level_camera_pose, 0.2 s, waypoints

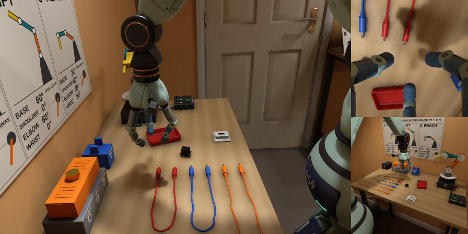R -78 329 581, -2 100 0, -95 -2 31, 46, tips 0 -31 147, 27 15 146, -27 16 146. Base. Camera 433, -3 43 90, 100 6 0
R481582395498600500405498531046t500500500i500500500m500500500 B500500500

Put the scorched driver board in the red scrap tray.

R487585400498600500404498528046
